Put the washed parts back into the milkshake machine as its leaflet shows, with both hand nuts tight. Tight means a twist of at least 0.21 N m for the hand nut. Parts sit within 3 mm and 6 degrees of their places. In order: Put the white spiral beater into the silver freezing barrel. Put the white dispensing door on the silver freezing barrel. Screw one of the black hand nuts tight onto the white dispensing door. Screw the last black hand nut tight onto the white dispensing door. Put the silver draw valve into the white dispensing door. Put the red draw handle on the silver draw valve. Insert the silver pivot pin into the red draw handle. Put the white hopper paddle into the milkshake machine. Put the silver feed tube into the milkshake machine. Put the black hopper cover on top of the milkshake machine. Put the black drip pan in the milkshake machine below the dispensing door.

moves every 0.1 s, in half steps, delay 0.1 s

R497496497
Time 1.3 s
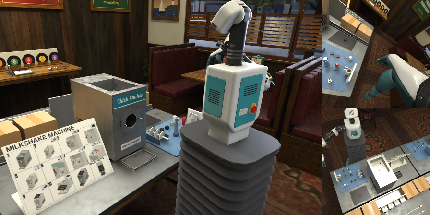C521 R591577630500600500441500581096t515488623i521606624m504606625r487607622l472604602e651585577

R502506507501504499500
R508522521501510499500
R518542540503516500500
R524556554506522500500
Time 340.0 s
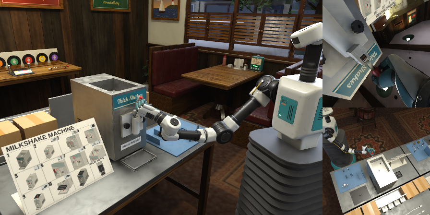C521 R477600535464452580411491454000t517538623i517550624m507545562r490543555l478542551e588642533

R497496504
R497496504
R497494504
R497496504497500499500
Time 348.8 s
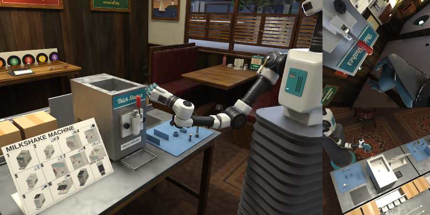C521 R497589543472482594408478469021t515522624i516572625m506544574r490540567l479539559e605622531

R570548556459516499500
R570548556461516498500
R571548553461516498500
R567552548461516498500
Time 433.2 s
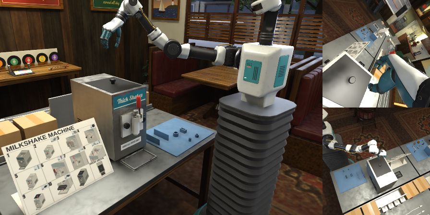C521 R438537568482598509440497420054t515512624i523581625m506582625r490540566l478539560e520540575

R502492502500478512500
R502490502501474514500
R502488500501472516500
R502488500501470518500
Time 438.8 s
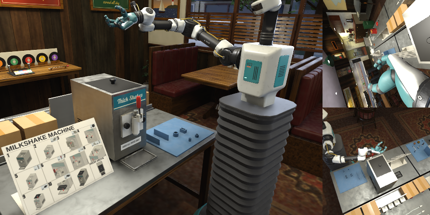C521 R445502555464475410425565512054t515512624i523582625m506582625r490540566l478539560e549513634

R518584488593474521500
R515588503593476517500
R512588520590478512500
R509584535587480508500
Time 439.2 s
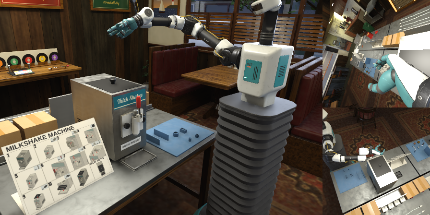C521 R448522555480530407413539532054t515512624i523582625m506582625r490540566l478539560e548510631

R507580550584480505500
R507574562582482501500
R507564570579484497500
R508554578574486494500
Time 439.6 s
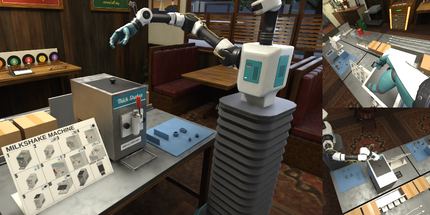C521 R449539568489575434408518536054t515512624i523582625m506582625r490540566l478539560e548507628

R509544582572488493500
R510534584565492490500
R511524583563494488500
R511516583559494487500
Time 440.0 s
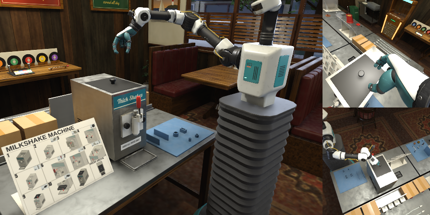C521 R450548587497596473407507535054t515512624i523582625m506582625r490540566l478539560e547504625

R513506579555496488500
R514500577550498487500
R515496570544500486500
R516492566540500486500
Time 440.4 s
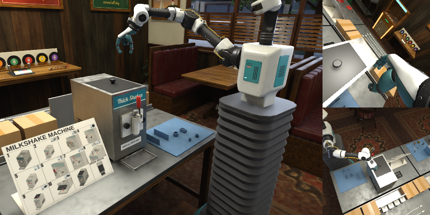C521 R452549604506600507406503535054t515512624i523582625m506582625r490540566l478539560e547502622

R517486560538500487500
R518484554534502487500
R517484546530504488500
R516484540526504489500
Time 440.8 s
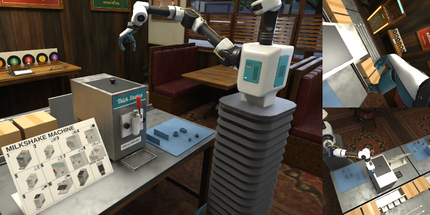C521 R455547616514594529407503537054t515512624i523582625m506582625r490540566l478539560e547500620

R515484536522502490500
R514484530519502492500
R511486524515502493500
R509486517511502496500
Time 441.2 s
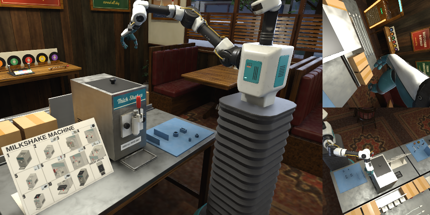C521 R458544623520589541408503539054t515512624i523582625m506582625r490540566l478539560e546500619

R508490511507502497500
R507492507506502497500
hold
hold
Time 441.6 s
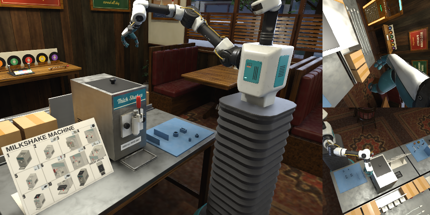C521 R458543625523586545408503540054t515512624i523582625m506582625r490540566l478539560e546499618

hold
hold
hold
R501498496
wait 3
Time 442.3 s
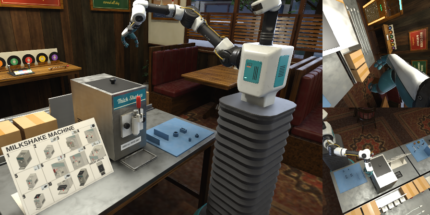C521 R458543625523586545408503540054t515512624i523582625m506582625r490540566l478539560e546499618

hold
B501500500
B504501499
B508503498
B511504497
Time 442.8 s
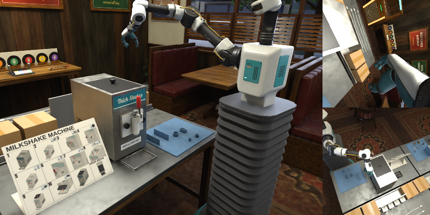C521 R458543625523587545408503540054t515512624i523582625m506582625r490540566l478539560e545499617

B515505496
B518506495
B522508494
B524509493
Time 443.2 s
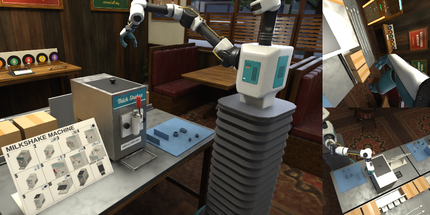C521 R455543621523587544409503541054t515512624i523582625m506582625r490540566l478539560e542499611

B528510492
B531510491
B534511491
B537513490
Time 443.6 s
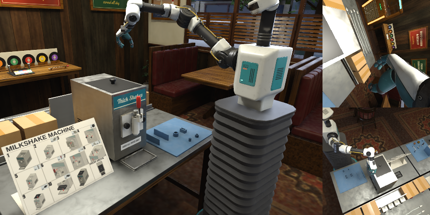C521 R450543615524587544410503543054t515512624i523582625m506582625r490540566l478539560e536499603

B540514489
B542514488
B545515488
B546516487
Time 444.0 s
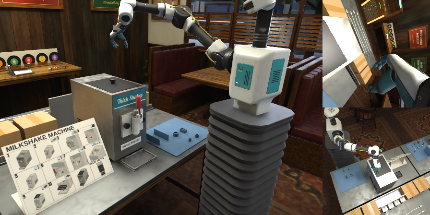C521 R442543606526586543411503546054t515512624i523582625m506582625r490540566l478539560e528499591

B548516487
B550517486
B551517486
B553518485
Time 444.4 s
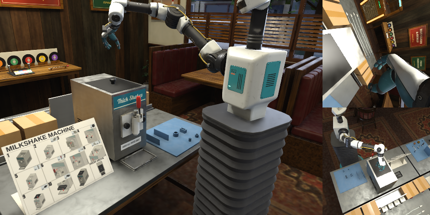C521 R433543595527587542413503550054t515512624i523582625m506582625r490540566l478539560e518499577

B554518486
B555518485
B555518485
B555519485
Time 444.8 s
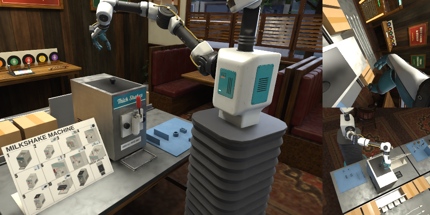C521 R422543584529586541415503553054t515512624i523582625m506582625r490540566l478539560e506499562

B556519485
B556519484
B556518484
B554518485
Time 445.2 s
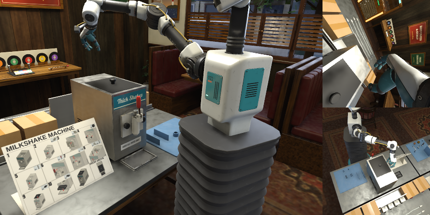C521 R410543573531586540418503557054t515512624i523582625m506582625r490540566l478539560e493499548

B554518485
B552518486
B552517486
B550517486
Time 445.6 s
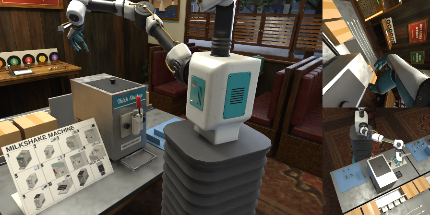C521 R398543563533586538420503560054t515512624i523582625m506582625r490540566l478539560e480499534

B549517486
B546516487
B545515488
B543514489
